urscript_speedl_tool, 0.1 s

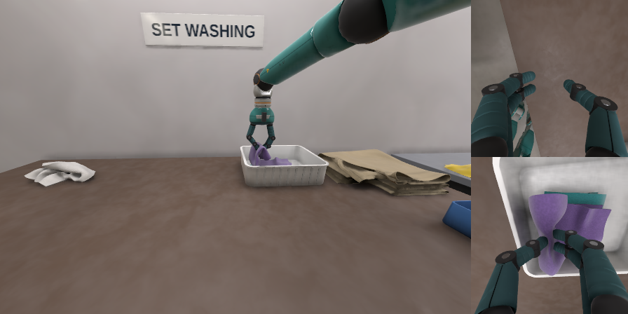R 95 171 585, -1 100 0, 100 1 3, 6, tips 0 -11 143, 12 12 145, -12 13 146. L -524 65 103, -15 98 13, 14 -11 98, 44, tips 0 31 145, 12 -30 147, -12 -30 147. Base. Head -42 20. Camera 282, 0 34 94, 100 0 0

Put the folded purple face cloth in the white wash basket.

speedl(in_tool([-0.012, 0.057, 0.007, 0.00, 0.01, 0.04]), a=5) # right
rq_move(255) # right
set_thumb([0.000, 0.000, 0.000]) # right
set_index([0.000, 0.000, 0.000]) # right
set_middle([0.000, 0.000, 0.000]) # right
speedl(in_tool([0.000, 0.000, 0.000, 0.00, 0.00, 0.00]), a=5) # left
rq_move(165) # left
set_thumb([0.000, 0.000, 0.000]) # left
set_index([0.000, 0.000, 0.000]) # left
set_middle([0.000, 0.000, 0.000]) # left
set_base([0.000, 0.000, 0.00])
set_head([0.00, 0.00])
